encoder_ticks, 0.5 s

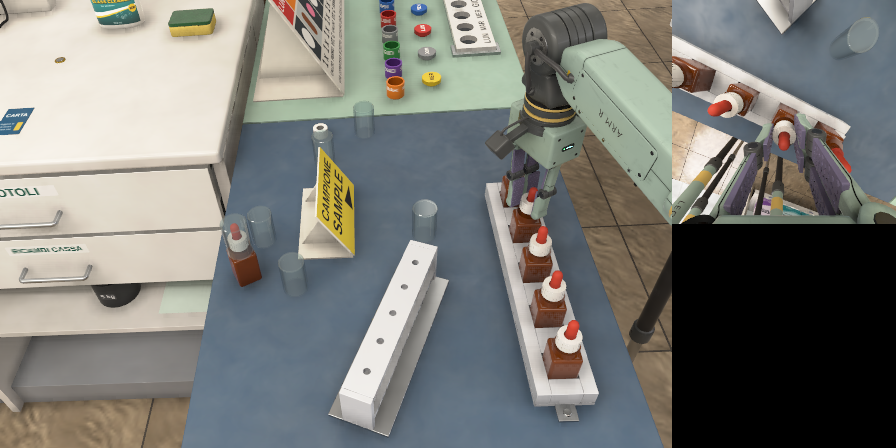R joints -78 105 54 141 53 99 -97, 466 6 99, 0 0 -100, 43 -90 0, 25. Torso joints 618. Base. Camera 697 639 715, 5 -70 -71, -100 1 -8
1160,3237,2662,3656,2646,3177,946,25,618,0,0,2048

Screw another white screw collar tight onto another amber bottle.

1169,3221,2665,3660,2657,3187,1188,23,620,0,0,2048
